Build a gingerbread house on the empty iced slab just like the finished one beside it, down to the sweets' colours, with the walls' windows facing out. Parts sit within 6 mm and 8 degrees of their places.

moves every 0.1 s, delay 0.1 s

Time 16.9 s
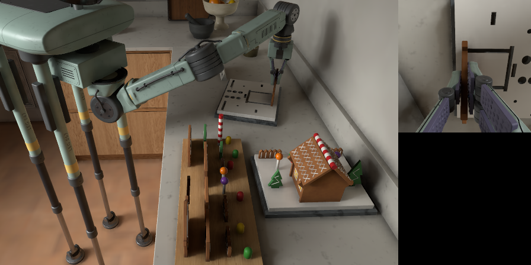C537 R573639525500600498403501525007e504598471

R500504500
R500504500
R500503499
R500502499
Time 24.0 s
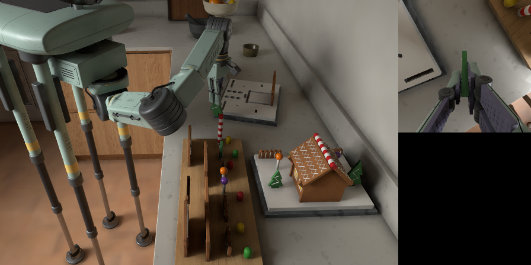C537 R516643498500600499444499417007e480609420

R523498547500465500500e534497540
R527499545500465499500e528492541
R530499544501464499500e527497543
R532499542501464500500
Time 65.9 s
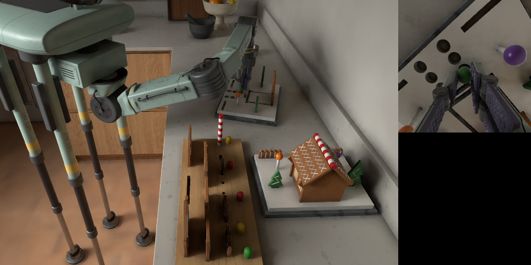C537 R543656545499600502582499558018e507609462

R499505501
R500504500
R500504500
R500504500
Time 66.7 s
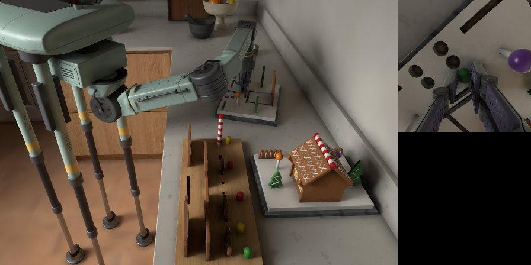C537 R543660545499600502582499558018e508611462

R500500500500500500508
hold
hold
hold
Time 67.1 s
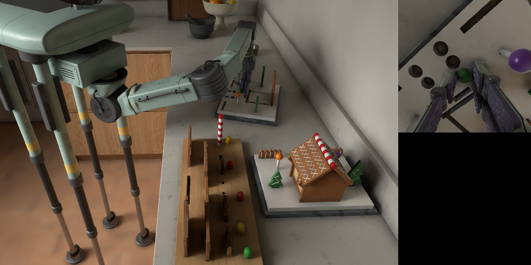C537 R543660545499600502582499558026e508611462

hold
hold
R500489500
R499477498500501500500
R497467488500508500500
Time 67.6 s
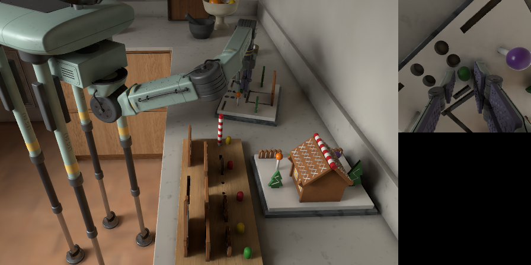C537 R543657545499600502582499558026e507610462

R494464475499517501500
R491471462499526501500
R489481453498532501500
R488490449498534501500e480496460
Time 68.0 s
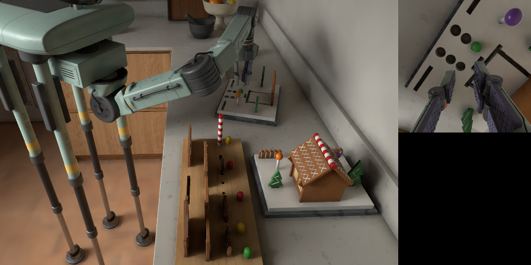C537 R541644533499600501594500533026e502602456

R488494446498535502500e478501458
R488498446498535502500e474498460
R488500447498534502500
R488501447498535501500
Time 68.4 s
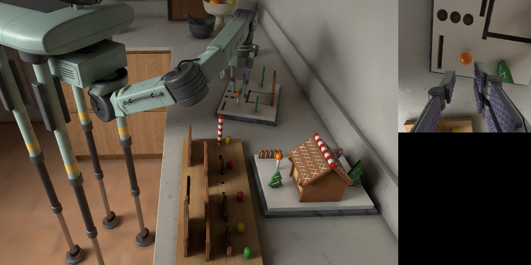C537 R536642511498600499598502483026e492600439

R488501446497534501500e471506465
R488502445497535502500e471508467
R488504447498534502500e468503471
R488506446498535502500
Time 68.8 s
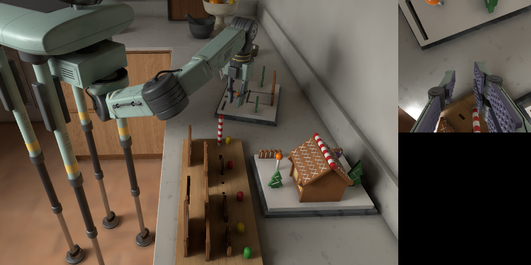C537 R531643488496600498578502437026e479601424

R487508450498533501500
R488514453498532501500
R490518458498529501500
R494520471498520501500
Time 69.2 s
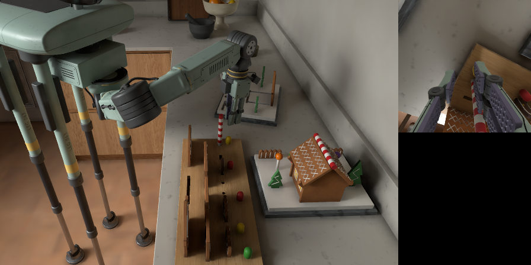C537 R526647468494600498540501408026e463600413

R498518486499510501500
R499511496
hold
R500500500
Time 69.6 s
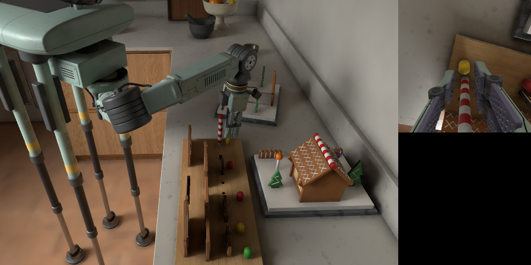C537 R525653462492600498526500404026e458602409

hold
R500502500
R500509501
R500517501
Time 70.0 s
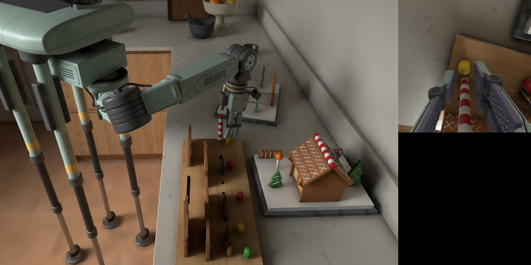C537 R525654462492600498527500404026e458602409

R500517501
R500512500
hold
R500502500
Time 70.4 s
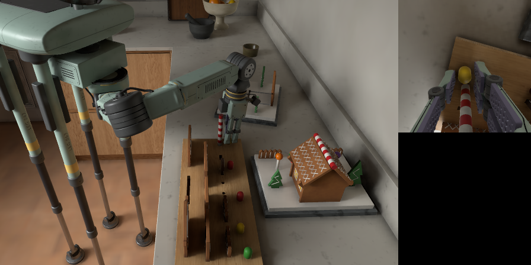C537 R525660462492600498527500404026e458604408

hold
R500500500
R500499500500500500490
hold
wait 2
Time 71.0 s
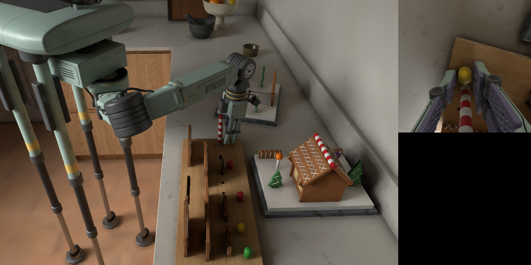C537 R525660462492600498527500404022e458604408

R500499501
R501492504
R502485510500499500500
R505480523500496499500e518499509
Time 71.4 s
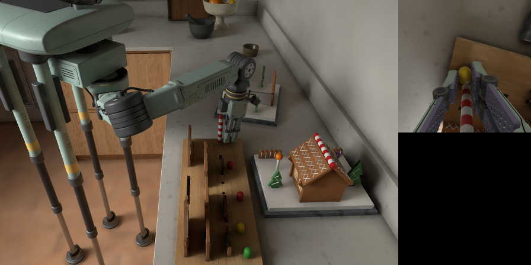C537 R525659463492600498527500404018e459604409

R507479536500494500500e530504513
R509480542500493500500e535499520
R510481545500492500500
R510481546500492500500
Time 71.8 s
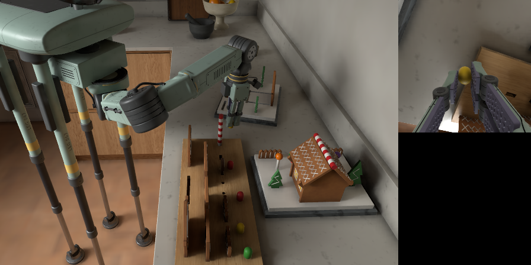C537 R528650476493600498534500406018e469603414

R510482546500492500500
R511481547500492500500
R511481548500492500500
R510483549500493500500e528493538
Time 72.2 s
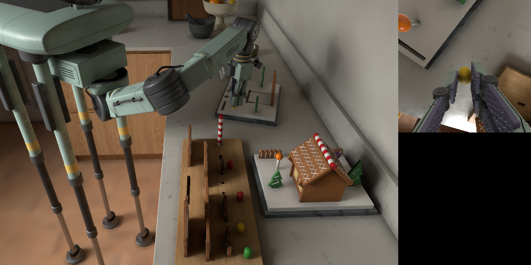C537 R532642495493600496545500411018e482598428

R510486548500493499500e532506537
R512491550501492499500e533509540
R512499550501492500500e528506541
R511513545500492500500e523507537
